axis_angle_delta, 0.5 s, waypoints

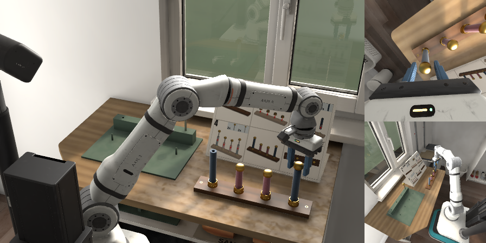R 393 -507 161, 0 -1 -100, 44 90 -1, 45. Base. Camera -860 -609 1038, 81 31 -51, 35 -94 -1

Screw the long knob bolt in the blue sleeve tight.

position: 0.0 0.0 0.1; rotation: 0.00 0.00 1.00 5.9
base: 0.0 0.0 0.0
